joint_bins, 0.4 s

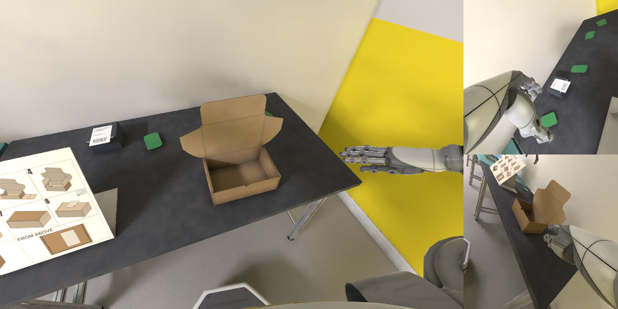R joints 61 122 -110 119 -4 33 62, 369 -476 1002, 11 13 -98, 63 76 17, 39, tips 30 105 101, 29 155 105, 5 166 110, -19 156 105. L joints 124 96 -128 86 129 -50 -25, 608 593 1183, 0 0 -100, -93 38 0, 87, tips 10 1 134, 25 -102 135, 7 -103 135, -11 -103 131. Torso joints 756. Base. Camera 131 -11 1453, 66 -10 -74, -15 -99 0

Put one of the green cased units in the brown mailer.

128 129 128 128 128 128 127 96 128 128 128 128 128 128 128 128 128 128 128 128 129 129 128 129 127 128 129 215 128 128 128 128 128 128 128 128 128 128 128 128 128 174 194 115
